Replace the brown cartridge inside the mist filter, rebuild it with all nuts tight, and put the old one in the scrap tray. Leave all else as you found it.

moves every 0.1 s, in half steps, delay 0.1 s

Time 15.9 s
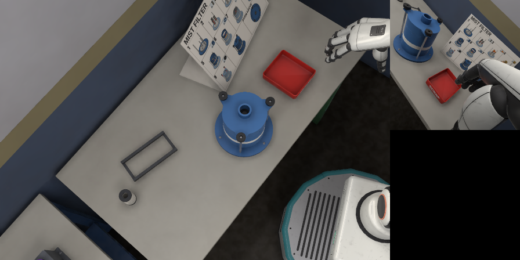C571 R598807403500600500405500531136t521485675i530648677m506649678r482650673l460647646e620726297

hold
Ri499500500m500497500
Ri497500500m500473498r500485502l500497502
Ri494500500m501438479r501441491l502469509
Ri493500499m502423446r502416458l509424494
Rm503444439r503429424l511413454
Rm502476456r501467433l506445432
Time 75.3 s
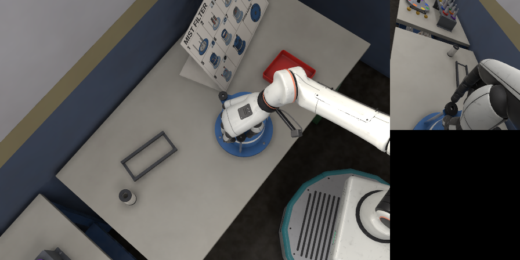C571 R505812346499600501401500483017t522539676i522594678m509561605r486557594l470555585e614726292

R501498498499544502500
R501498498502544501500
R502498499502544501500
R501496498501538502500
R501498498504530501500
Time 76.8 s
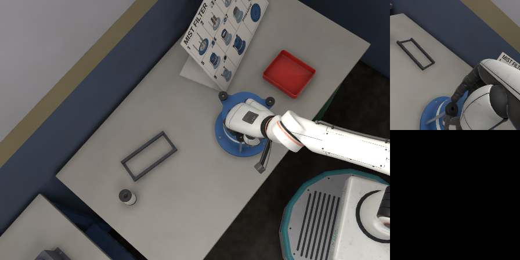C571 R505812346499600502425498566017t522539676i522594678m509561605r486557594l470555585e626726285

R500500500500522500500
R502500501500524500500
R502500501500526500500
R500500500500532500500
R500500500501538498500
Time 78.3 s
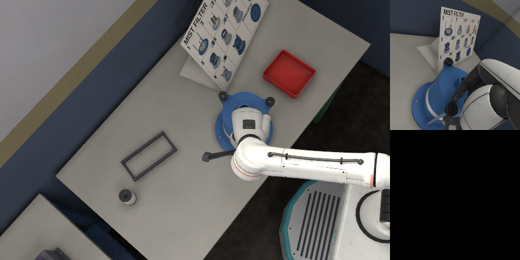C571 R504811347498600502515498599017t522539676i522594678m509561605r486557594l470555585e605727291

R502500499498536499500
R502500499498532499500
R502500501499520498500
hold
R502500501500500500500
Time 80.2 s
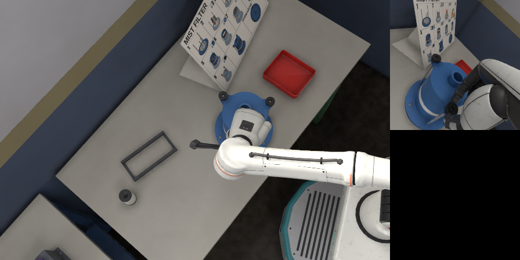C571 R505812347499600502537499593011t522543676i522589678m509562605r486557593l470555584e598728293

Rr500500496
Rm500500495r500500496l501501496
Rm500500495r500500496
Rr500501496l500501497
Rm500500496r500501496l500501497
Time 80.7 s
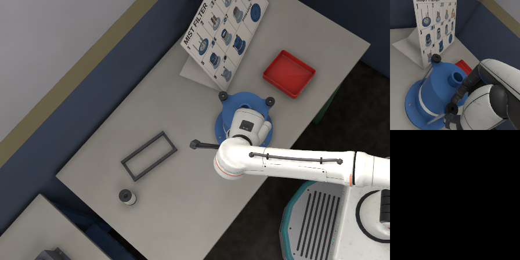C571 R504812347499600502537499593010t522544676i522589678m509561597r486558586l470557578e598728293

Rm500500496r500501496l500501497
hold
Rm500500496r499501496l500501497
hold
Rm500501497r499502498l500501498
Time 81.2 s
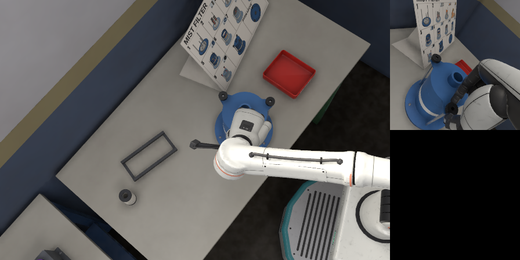C571 R504812347499600502537499593010t522544676i522589678m510561591r486559581l469559573e598728293

hold
Rm499502499r500502499
hold
R502498501
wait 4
R502498501500496500500
R502498501500482500500
R502498501500470500500
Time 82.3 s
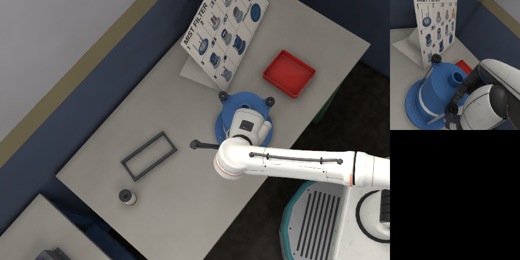C571 R504812347499600502534499594011t521544676i522589678m509564589r486561580l469559572e599728293

R502498499500464500500
R502498499500462500500
R502496501500462500500
R502496501500464500500
R502498499501464502500
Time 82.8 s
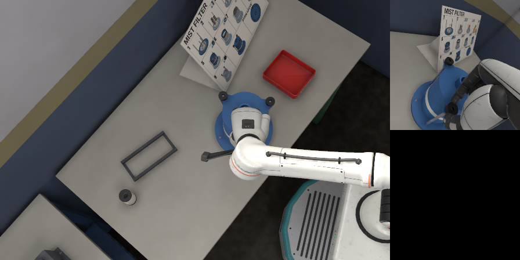C571 R504812347500600501500499600011t522543676i522588678m509564589r486561580l469559572e610726291

R502496499501462502500
R502496501500462500500
R502496501500462500500
R502496501499462502500
R502496501499464502500
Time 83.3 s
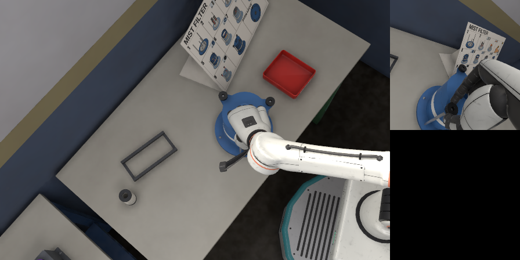C571 R504812347500600502464499593011t522543676i522588678m509564589r486561580l469559572e619726288

R502496501501466502500
R502496501501470502500
R502496501499472502500
R502498501499472502500
R502498501500474500500
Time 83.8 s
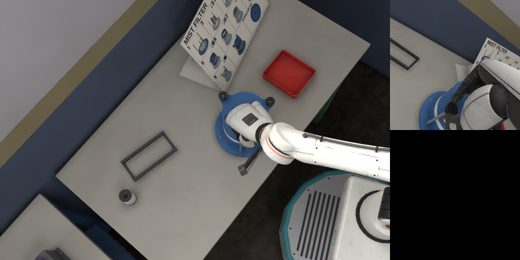C571 R505812347499600502438498578011t522543676i522588678m509563589r486561580l469559572e625726286

R502496501500474500500
R502496501499472502500
R502498501499472502500
R502498501500474500500
R502496501500474500500
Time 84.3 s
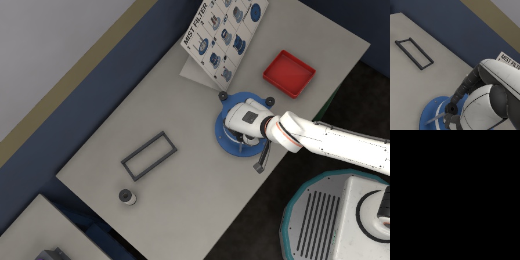C571 R505812346499600502420498559011t522543676i522588678m509564589r486561580l469559572e626726285

R502498501499474502500
R502498501498474501500
R502498501498474499500
R502498501500474500500
R502498501500474500500
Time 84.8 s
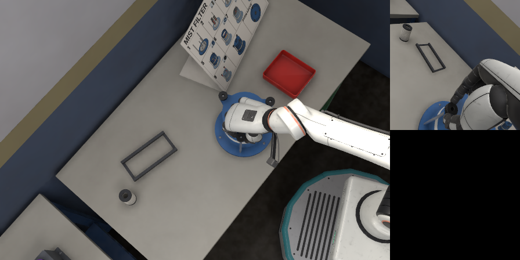C571 R505812346499600502407499537011t522543676i522588678m509564589r486561580l469559572e624726285

R500498500498474499500
R500498500498474499500
R502498501498472499500
R502498501498466499500
R502498501498460499500
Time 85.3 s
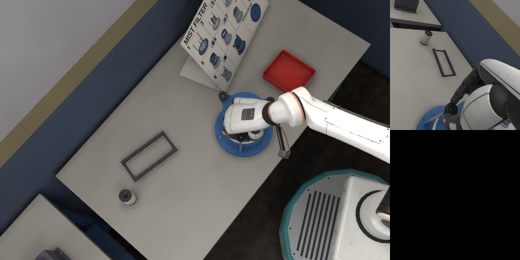C571 R505812346499600502401499512011t522543676i522588678m509563589r486561580l469559572e620726288

R502498499498458499500
R501498498498458499500
R500498500498458499500
R500498500498458499500
R502498501498460499500
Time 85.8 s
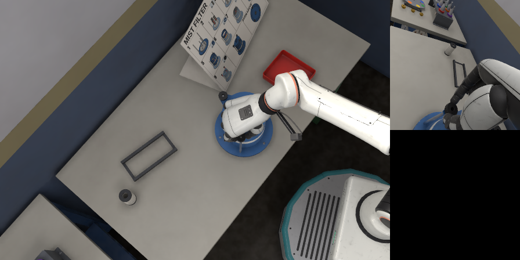C571 R505811346499600502404499472012t522543676i522588678m509563589r486561580l469559572e612726295

R502500499498462499500
R500498500499462498500
R500498500499462498500
R501500498499462498500
R502500499499462498500
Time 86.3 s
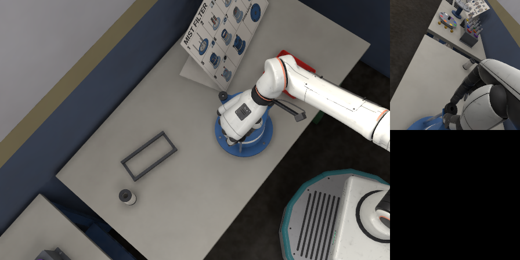C571 R506811346498600503420500439012t523543676i522588678m509563589r486561580l469559572e604728302

R502500499499460498500
R500500500497460497500t498509498m500501500
R500500500497462497500
R501500498499462498500
R502500499501462496500
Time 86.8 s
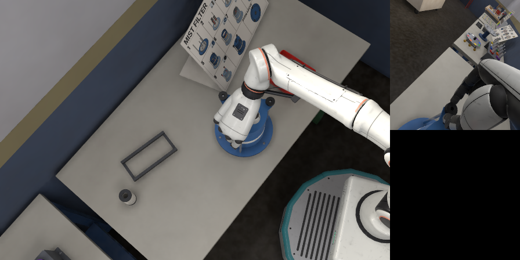C571 R506811346497600502448500415012t522543676i522588678m509564589r486561580l469559572e595731310

R501500498499470496500
hold
hold
hold
R502498499500500500500
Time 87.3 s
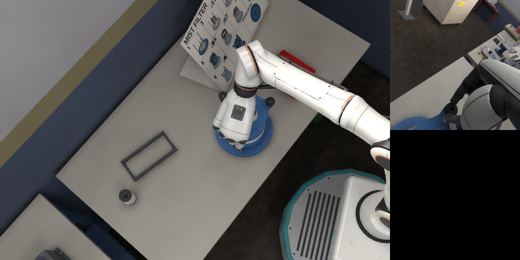C571 R506812347499600501463501407012t522543676i522588678m509564589r486561580l469559572e591733312

hold
R502496499
hold
R502496501
R502494501
R502498499
hold
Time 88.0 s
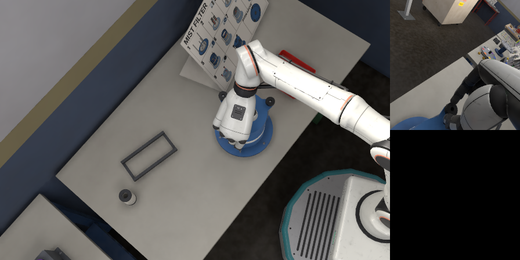C571 R506811347499600501463501407012t521543676i522588678m509564589r486561580l469559572e591733312

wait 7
Rt501509498
hold
hold
R502498501
hold
hold
hold
hold
Rt501505499i501494499
Rt500501500i500499500
Rt500499500i500501500
Rt500498500i500501500
Rt500498500i500502500
Rt500497500i500502500
Rt500498500
Rt500499500i499502500m500498504r500499502l501498503
Ri499502500m500499506r500495505l501497504
Rm500498510r500497509l501497508
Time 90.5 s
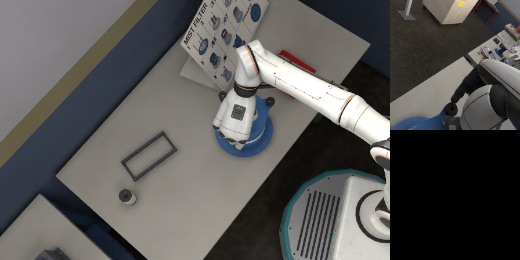C571 R506811347499600501463501407018t521539677i521593678m509563591r486560581l469558574e591733312

Rm500499505r500499505l500499505
Rm500500503r500500503l500499503
Rm500500503r500500503l500500502
Rr500499504l501500502
Rm500500503l501500502
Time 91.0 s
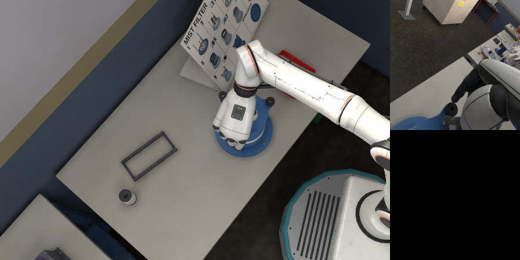C571 R506811347499600501463501407018t521539677i521594679m509561599r486557589l469556581e591733312

Rm500500503r500500503l500500503
Rm500500503
Rm499500503r500501502l500500502
Rm499501503
hold
R502498499500508500500
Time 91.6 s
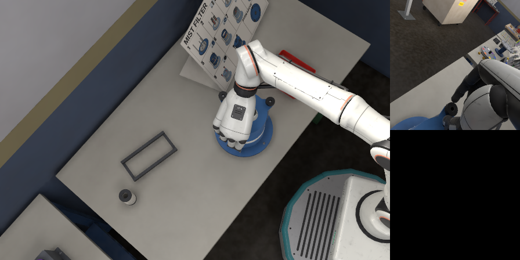C571 R506811347499600501463501407018t521539677i521594679m509562605r486557594l470556584e591733312

R502498499500524500500
R502498499499534502500
R502498499499538502500
R502498499499538502500
R502498501501538502500
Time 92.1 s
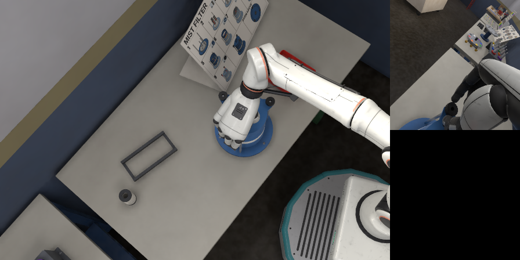C571 R506811346499600501437500422018t521539677i521594679m509562605r486557594l470556584e598730307

R502498501501538502500
R502498499501540502500
R502498499501540502500
R502498499501538502500
R502498499501538502500
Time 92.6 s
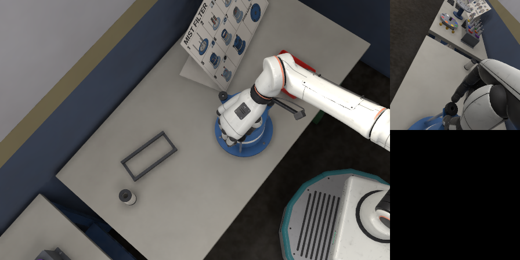C571 R506812346499600501413500450018t521539677i521594679m509562605r486557594l470556584e607727299

R502498499501538502500
R501498498501540502500
R500498500501540502500
R502498499501540502500
R502498499501542502500
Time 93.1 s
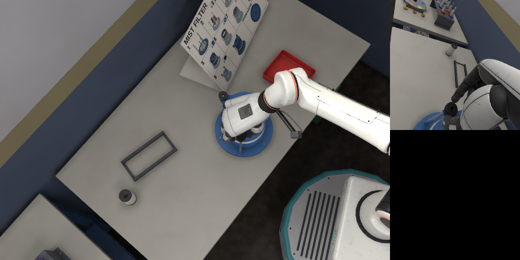C571 R506812346499600501401499486018t521539677i521594679m509562605r486557594l470556584e615726291

R502498499501544502500
R501498498502544501500
R501498498502542501500
R501498498502534501500
R502498499502528501500
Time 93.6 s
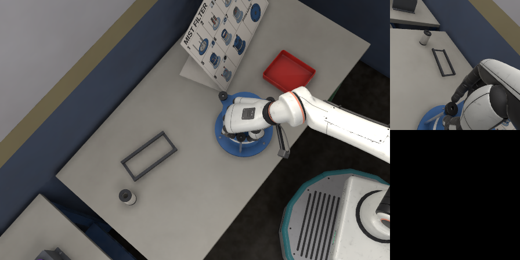C571 R505811346499600501403499525018t521539677i521594679m509562605r486557594l470556584e623726286

R502498501502526501500
R500498500502524501500
R500498500500524500500
R500498500500524500500
R502500501502524501500
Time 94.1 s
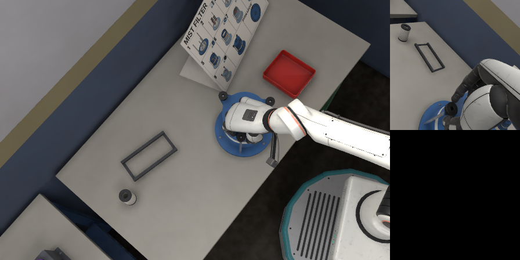C571 R505811346499600501412498548018t521539677i521594679m509562605r486557594l470556584e625726285

R502500499502524501500
R501500498500524500500
R500498500500524500500
R500498500500524500500
R500500500500524500500
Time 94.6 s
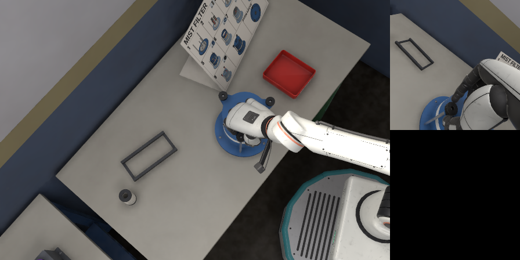C571 R505811346499600502426498567018t521539677i521594679m509562605r486557594l470556584e626726285

R500500500501524498500
R502500501501524498500
R500500500500528500500
R500500500500534500500
R500498500500538500500
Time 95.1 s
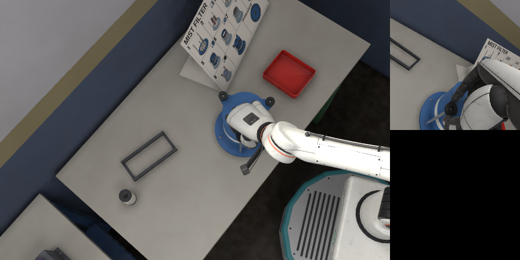C571 R505811347499600502447498585018t521539677i521594679m509562605r486557594l470556584e623726287

R500500500500540500500
R500500500501540498500
R500500500501538498500
R500500500501536498500
R502500501498536499500
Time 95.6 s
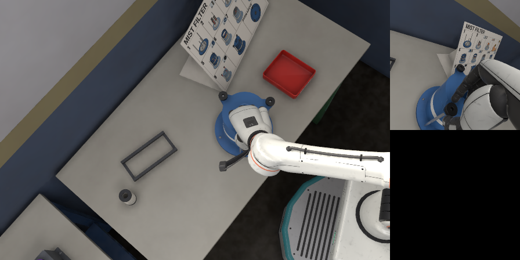C571 R505811347499600503481497598018t521539677i521594679m509562605r486557594l470556584e615726290

R501500498498538499500
R502502499499538498500
R500502500499536498500
R500502500498536499500
R502500499498536499500
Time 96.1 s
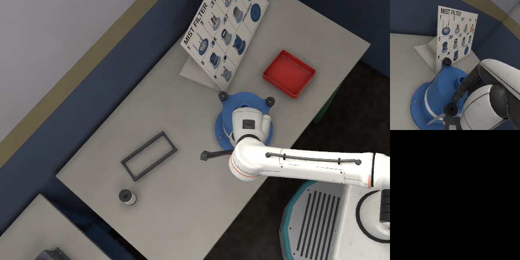C571 R504811347499600502518498598018t521539677i521594679m509562605r486557594l470556584e605727292

R502500501499538498500
R502500501499528498500
R502502499499512498500
R502500499
R502500499500500500500
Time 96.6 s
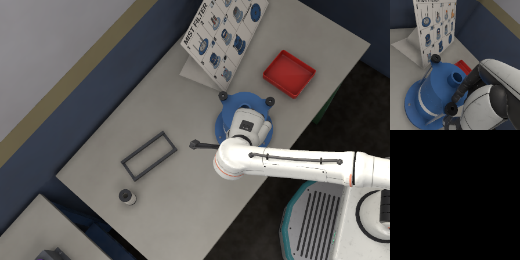C571 R505811347500600502537498593018t521539677i521594679m509562605r486557594l470556584e598728293

hold
R502498501
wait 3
Rt500505500i501493500
hold
Rt500505500i500493499
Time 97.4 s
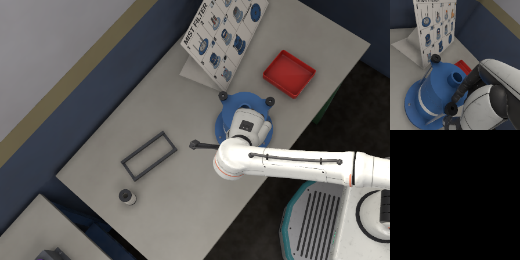C571 R505811347500600502537498593014t521541677i522591679m509562605r486557594l470556584e598728293

Rt500504500i500498499
Rt500502499i500494498r500500499
Rt500506498i501490498m500500497r500500497l501500497
Rt501509497i502487497m500499495r500500496l501501496
Rr500500496
Rm500500495r500500496l501501496
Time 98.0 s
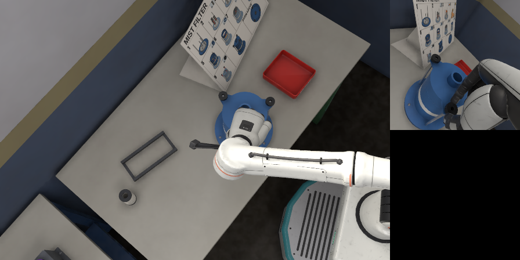C571 R505811347500600502537498593010t521544676i522588679m509562601r486557590l470556581e598728293

Rm500500496r500500496
Rm500500496r500501496l500501497
Rm500500496r500501496l500500497
R502498501m500500496r500501496l500501497
Rm500500496r500501496l500501497
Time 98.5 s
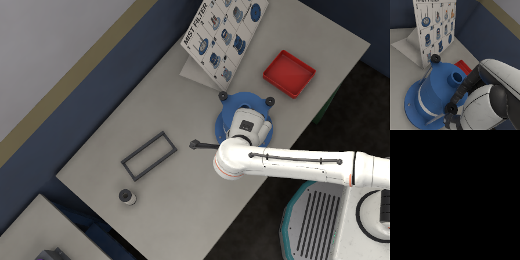C571 R505811347500600502537498593011t522544676i522588679m509562595r486558584l470557576e598728293

Rm500500496r499501496l500501497
hold
Rm500501497r499502498l500501498
hold
hold
hold
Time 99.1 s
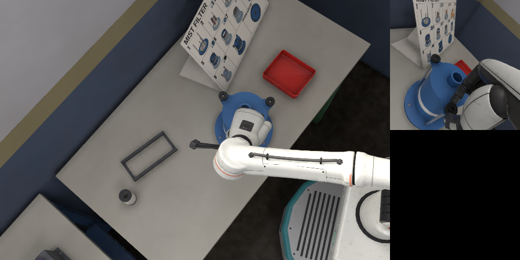C571 R505811347500600502537498593011t522543676i522588679m509563590r485560580l469559572e598728293

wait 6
R502498499500492500500
R502498501500476500500
R502498501500466500500
R502498501500464500500
R502498501500464500500
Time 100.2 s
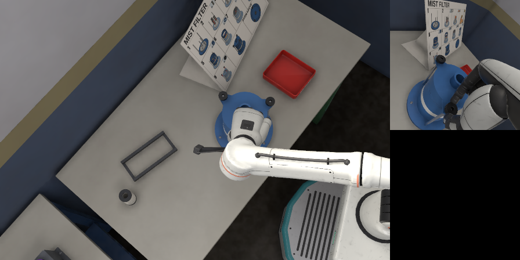C571 R505811347500600502519498598011t522543676i522588679m509563590r485560580l469559572e604727292

R502496501499462502500
R502496499499462502500
R502496499502462501500
R502498501502464501500
R502496501499464502500
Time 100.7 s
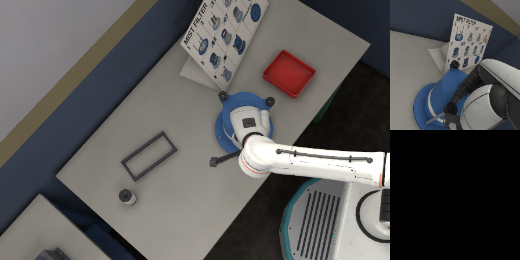C571 R505811347500600502483498598011t522543676i522588679m509563590r485560580l469559572e615726290

R502496501499462502500
R502496501499462502500
R502496501499464502500
R502496501501468502500
R502496499501470502500
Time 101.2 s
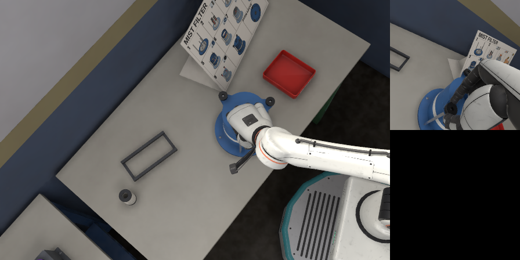C571 R505811347500600502450498586011t522543676i522588678m509563590r485560580l469559572e623726287

R504498501500472500500
R502498501500474500500
R502496501499474502500
R502496501499474502500
R502498501500474500500
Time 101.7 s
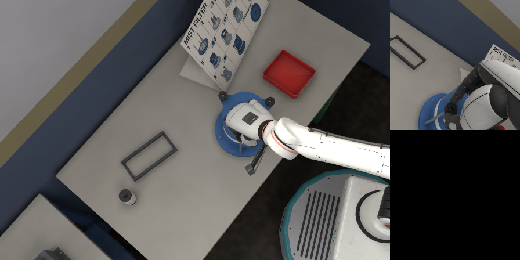C571 R505811347499600502429498570011t522543676i522588678m509563590r485560580l469559572e626726286

R502498501500472500500
R502498501500472500500
R502498501498474501500
R502498501498474501500
R502498501500474500500t498509498m500501499r500501499
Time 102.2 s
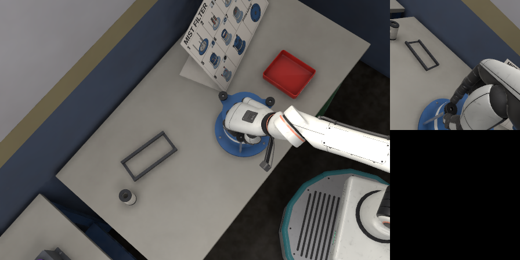C571 R505811347499600502413498549011t523543676i522588678m509563590r485560580l469559572e625726285

R502498501500474500500
R502498501498474499500
R502498501498474499500
R502498501498474499500
R502498501500474500500
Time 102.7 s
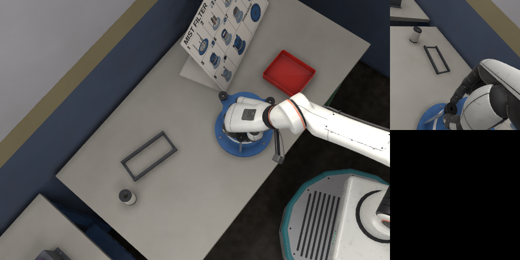C571 R505811346499600503404499526012t522543676i522588678m509564589r486561579l469559572e623726286

R502498501500470500500
R502498501498464499500
R500498500498458499500
R502498501498458499500
R502498501498458499500
